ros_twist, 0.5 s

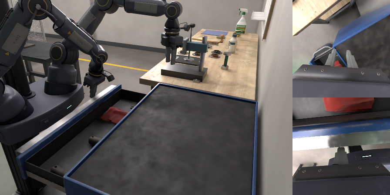R 246 159 66, -26 0 -97, 0 -100 0, 0. L 580 338 241, 0 0 -100, 80 -60 1, 30. Camera 894 -634 572, -36 81 -46, 91 42 1

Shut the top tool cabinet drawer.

right_twist: {linear: {x: 0.114, y: 0.000, z: 0.000}, angular: {x: 0.00, y: -0.19, z: -0.01}}
right_gripper: {position: 0.000}
left_twist: {linear: {x: -0.001, y: 0.000, z: 0.001}, angular: {x: 0.00, y: 0.00, z: 0.00}}
left_gripper: {position: 0.030}
